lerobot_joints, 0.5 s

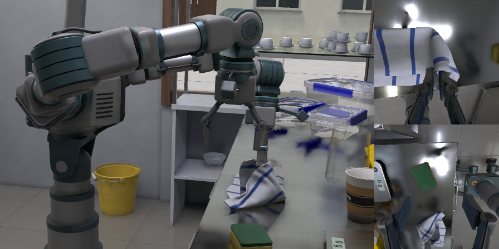R joints 134 58 -111 100 -68 99 -50, 466 -332 223, -1 0 -100, -100 -1 1, 80. L joints 106 20 -96 91 -75 73 -110, 511 -23 98, 0 -26 -97, 2 -97 26, 7. Torso joints 286. Base. Camera 565 -1333 501, -18 96 -24, 98 19 3
{"right_j1.pos": 134.0, "right_j2.pos": 58.0, "right_j3.pos": -110.6, "right_j4.pos": 100.1, "right_j5.pos": -68.1, "right_j6.pos": 99.4, "right_j7.pos": -50.4, "right_grip.pos": 84, "left_j1.pos": 105.8, "left_j2.pos": 20.5, "left_j3.pos": -96.0, "left_j4.pos": 90.9, "left_j5.pos": -75.2, "left_j6.pos": 73.1, "left_j7.pos": -110.1, "left_grip.pos": 8, "t1.pos": 286.4, "forward.pos": 0.0, "left.pos": 0.0, "turn_left.pos": 0.0}

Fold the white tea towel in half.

{"right_j1.pos": 128.0, "right_j2.pos": 47.4, "right_j3.pos": -109.5, "right_j4.pos": 95.5, "right_j5.pos": -67.8, "right_j6.pos": 93.4, "right_j7.pos": -45.7, "right_grip.pos": 60, "left_j1.pos": 95.7, "left_j2.pos": 43.6, "left_j3.pos": -89.2, "left_j4.pos": 101.4, "left_j5.pos": -69.3, "left_j6.pos": 60.9, "left_j7.pos": -126.2, "left_grip.pos": 6, "t1.pos": 288.1, "forward.pos": -0.1, "left.pos": -0.1, "turn_left.pos": 0.0}
